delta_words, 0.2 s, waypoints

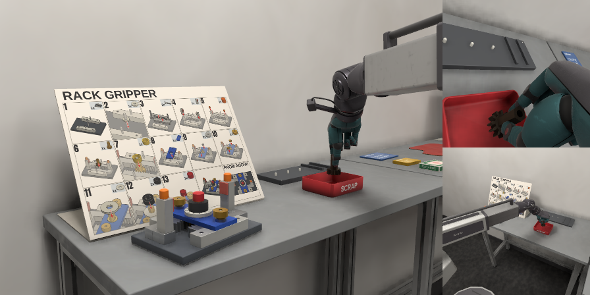R 287 202 1016, 0 100 3, 15 -3 99, 0, tips 16 37 121, 17 62 122, 7 33 70, -8 29 64, -17 31 56. Camera 280, 0 16 99, 100 1 0

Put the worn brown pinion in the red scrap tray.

R left 3 down 36 away 3 ccw 1t504528485i504471488m500500500r500500499l501500501
